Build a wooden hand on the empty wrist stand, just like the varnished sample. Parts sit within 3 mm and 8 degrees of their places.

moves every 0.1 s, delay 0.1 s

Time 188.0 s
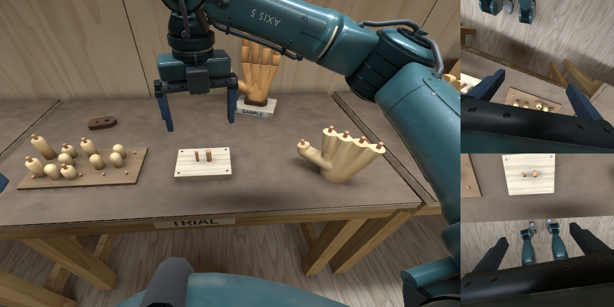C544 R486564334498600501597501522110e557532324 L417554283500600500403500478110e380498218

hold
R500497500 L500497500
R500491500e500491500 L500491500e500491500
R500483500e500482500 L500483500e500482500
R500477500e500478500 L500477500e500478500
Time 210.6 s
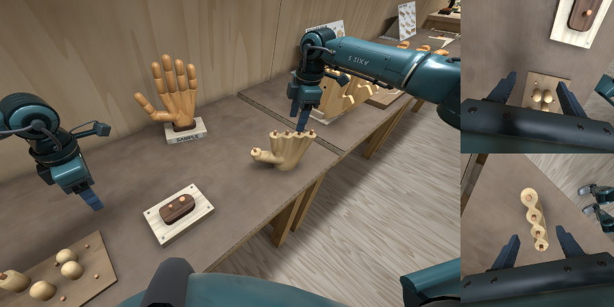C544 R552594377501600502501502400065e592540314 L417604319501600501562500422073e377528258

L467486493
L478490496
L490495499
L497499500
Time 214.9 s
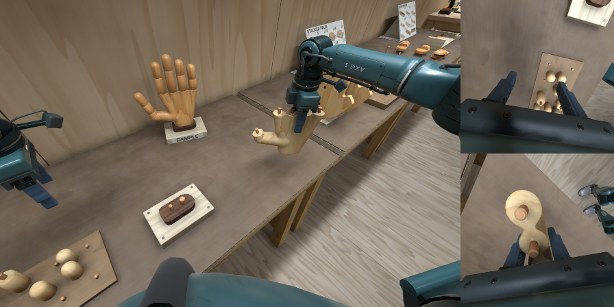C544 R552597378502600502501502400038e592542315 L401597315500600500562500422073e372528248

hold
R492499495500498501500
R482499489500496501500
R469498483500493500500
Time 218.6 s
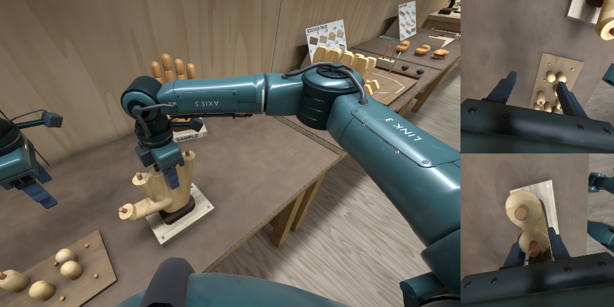C544 R464602329500600501562501422038e538544323 L401597315500600500562500422073e372528248

R500509500
R500507500
R500504499
hold
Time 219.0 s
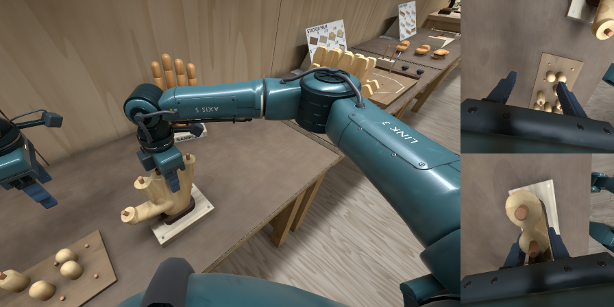C544 R464605329501600501562501422038e538545323 L401596315500600500562500422073e372528248

R501502500
hold
R501503500500500500518
hold
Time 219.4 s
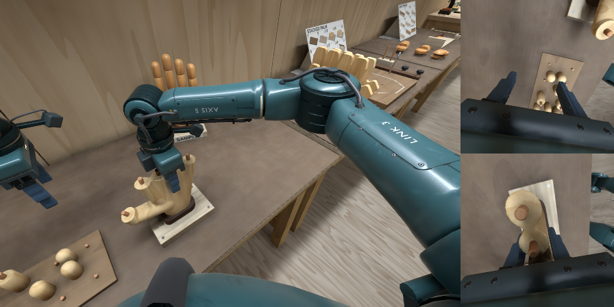C544 R464605329501600502562501422038e538545323 L401597315500600500562500422073e372528248

hold
hold
hold
hold
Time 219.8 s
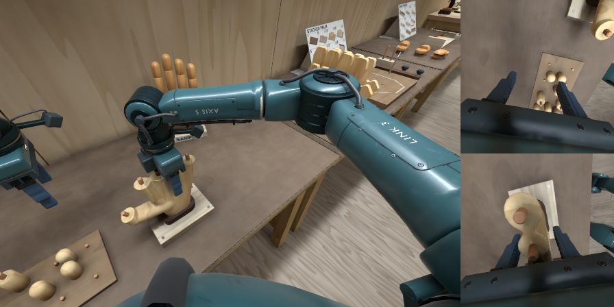C544 R464606329501600502562501422056e538545323 L401597315500600500562500422073e372528248

R500491500
R500481500
R500470500
R501464501
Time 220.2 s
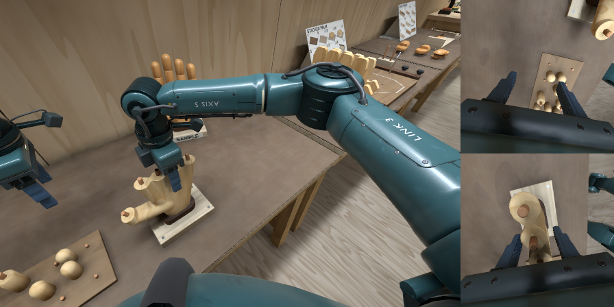C544 R464599329501600502562501422056e538542323 L401596315500600500562500422073e372528248

R508462501
R517467501
R531480502
R542492502
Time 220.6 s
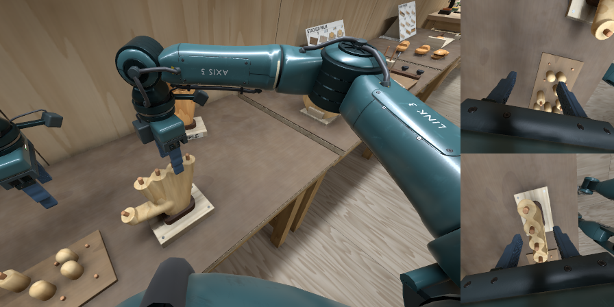C544 R472585330500600502562501422056e546535324 L401597315500600500562500422073e372528248

R548501503
R550505503
R550508503
R551509503
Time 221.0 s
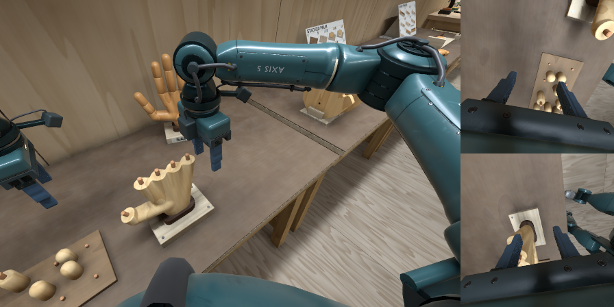C544 R494586331500600502562502422056e568536323 L401597315500600500562500422073e372528248

R551509503e548503488
R551509503
R550509503
R549510502
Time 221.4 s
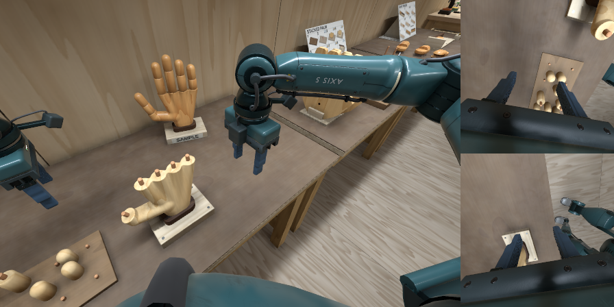C544 R517591332500600502562502422056e590539316 L401597315500600500562500422073e372528248

R546510502
R543509503
R532506502
R520504501
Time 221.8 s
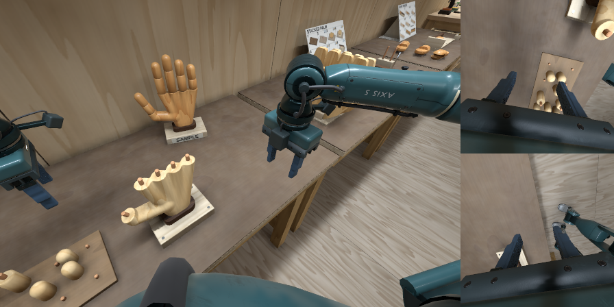C544 R535595333500600502562501422056e604542306 L401597315500600500562500422073e372528248

R509502501
R503500501500501500500
R500500500
hold
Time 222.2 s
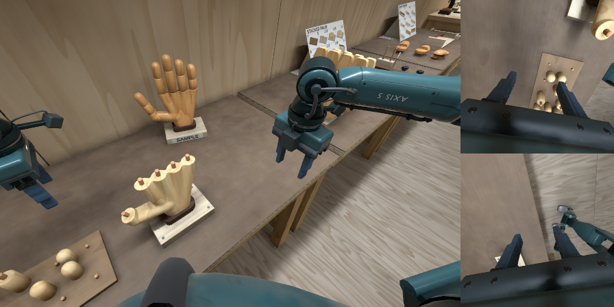C544 R537595333500600502562501421056e606542304 L401597315500600500562500422073e372528248

B500499501
B499496508
B498490520
B498483533
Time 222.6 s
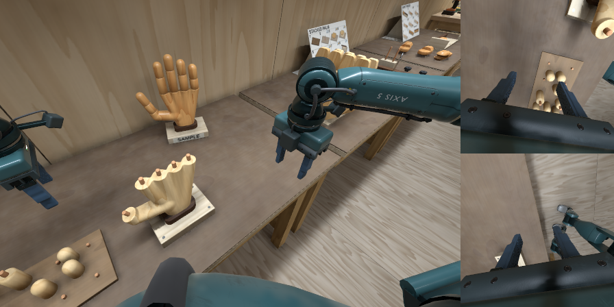C544 R537595333500600502562501421056e607542304 L401597315500600500562500422073e372528248

B497477545
B497472555
B497469561
B497467565
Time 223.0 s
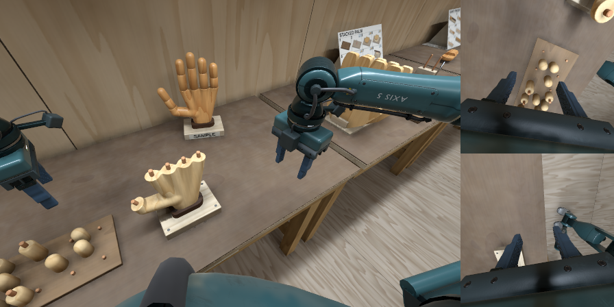C544 R537595333500600502562501421056e606542305 L401597315500600500562500422073e372528248

B496467566
B496469562
B497472556
B498476547
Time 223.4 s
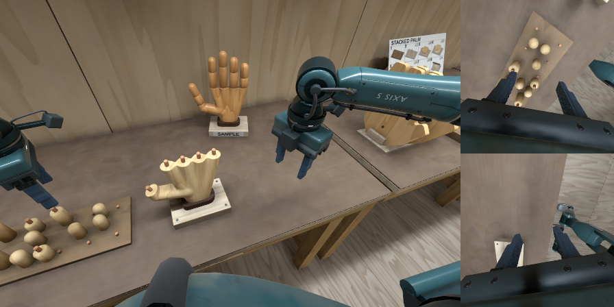C544 R537595333500600502562501421056e606542305 L401597315500600500562500422073e372528248

B498482535
B498489522
B499496509
hold
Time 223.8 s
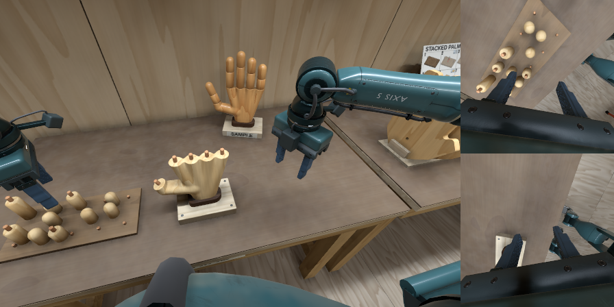C544 R537595333500600502562501421056e606542305 L401597315500600500562500422073e371528248

hold
hold
hold
L499502499500493500473
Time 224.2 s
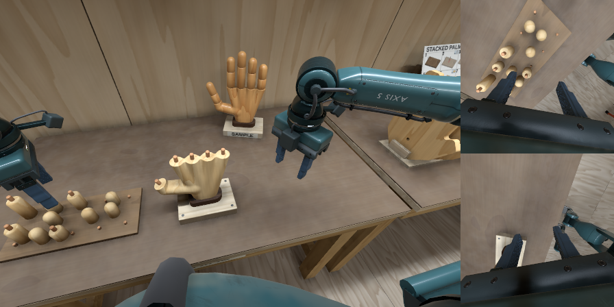C544 R537595333500600502562501421056e606542304 L401597315500600500562500422073e372528248

L497505499500485500500
L496506499500482500500
L496506499500481500500
L496506499500481500500
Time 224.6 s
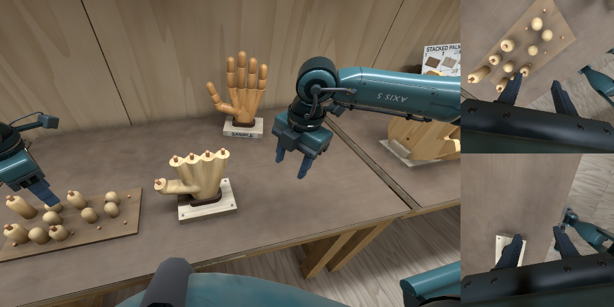C544 R537595333500600502562501421056e606542304 L400599315500600500580500440046e371529247

L496506499500481500500
L496506499500482500500
L496506499500482500500
L496506498500481500500
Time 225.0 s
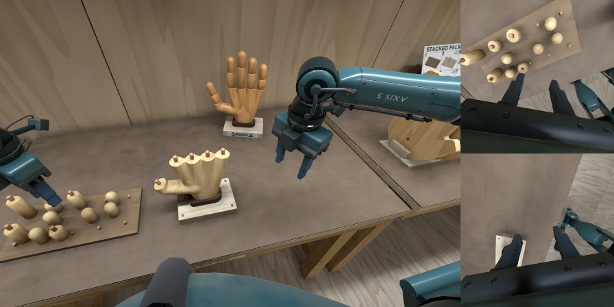C544 R537595333500600502562501421056e606542304 L398602314500600500594500465046e371530247

L496506498500481500500e500499499
L497506499500482500500
L497506500500482500500
L496506499500481500500
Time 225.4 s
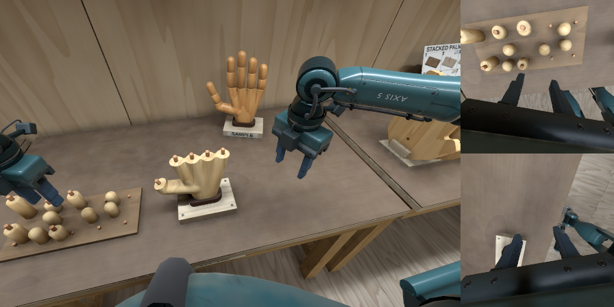C544 R537595333500600502562501421056e606542304 L397605314500600500600500494046e371530246

L496506498500481500500
L496506498500482500500
L496506498500482500500
L496506499500481500500
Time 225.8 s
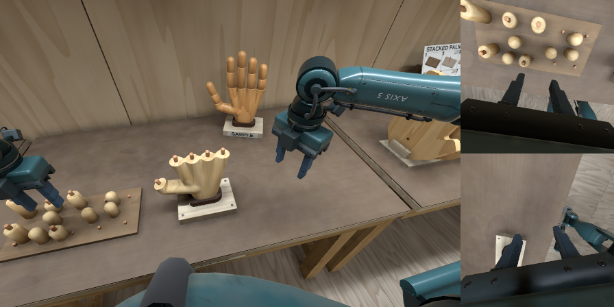C544 R537595333500600502562501421056e606542304 L395607313500600500597500523046e370531245

L496506499500481500500
L496506499500482500500e500499500
L496506499500482500500
L497505499500481500500
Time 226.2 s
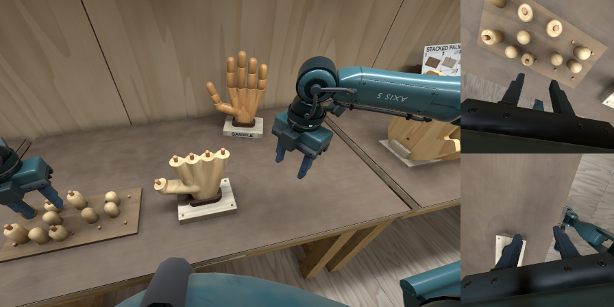C544 R537595333500600502562501421056e606542304 L394610312500600500587500549046e370532245

L496506498500481500500
L496506498500482500500
L496507498500481500500
L496506499500481500500
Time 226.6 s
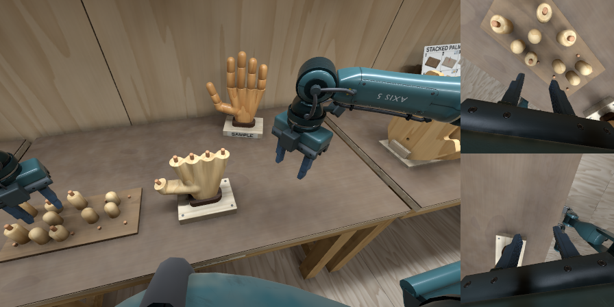C544 R537595333500600502562501421056e606542304 L392613311500600500569500573046e370533244

L496506499500482500500
L496506499500482500500
L496506499500482500500
L497506499500481500500
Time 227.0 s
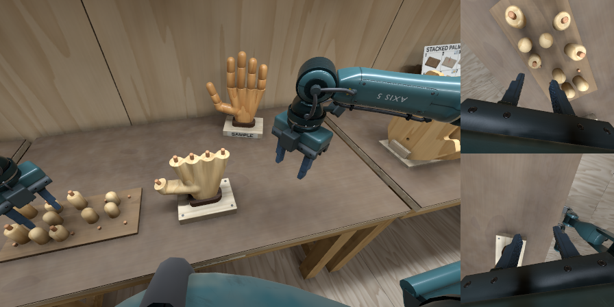C544 R537595333500600502562501421056e606542304 L390616311501600500545500589046e369534244

L497506499500481500500
L496506499500481500500
L496506499500482500500
L496509498500482500500
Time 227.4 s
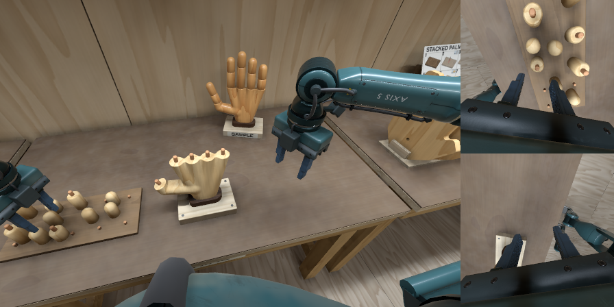C544 R537595333500600502562501421056e606542304 L389618311501600500518500598046e369536243

L496512498500483500500
L498514499500488500500
L500514500500494500500
L500509500
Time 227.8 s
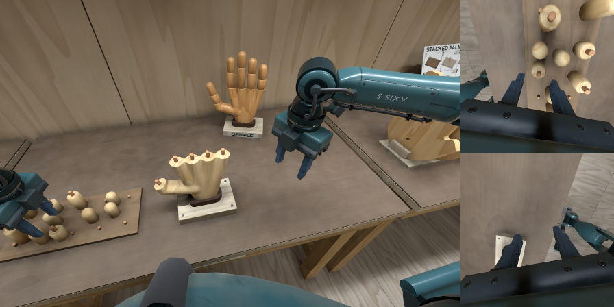C544 R537595333500600502562501421056e606542304 L388624310501600500499500600046e369538244

hold
hold
L500500500
L500501500
L500508501
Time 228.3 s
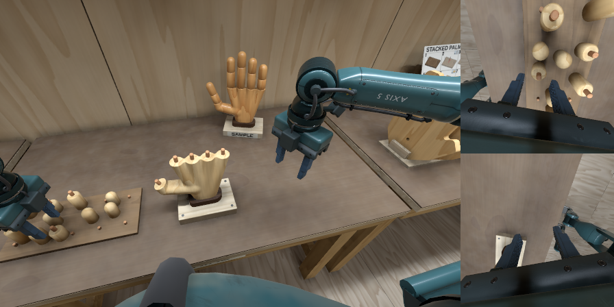C544 R537595333500600502562501421056e606542304 L388625310500600500499500600046e369538244

L499515502500500501500
L499520502
L500523501
L500521500
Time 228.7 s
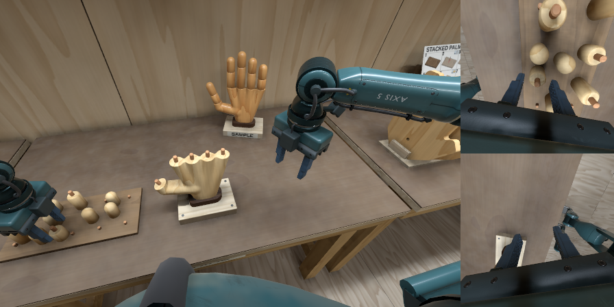C544 R537595333500600502562501421056e606542304 L388634311500600500499500600046e370541248

L500517500
L500509500
hold
hold
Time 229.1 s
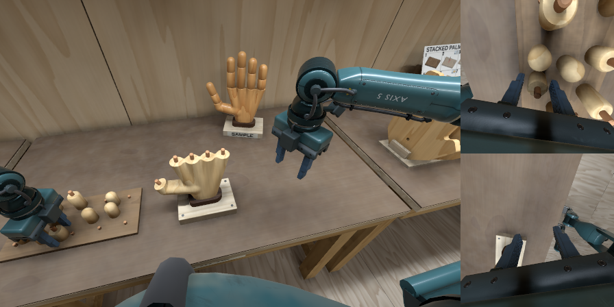C544 R537595333500600502562501421056e606542304 L388638311500600500499500600046e371543249

L500500500500500500460
L500500500500500500460
L500500500500500500460
L500500500500500500467
hold
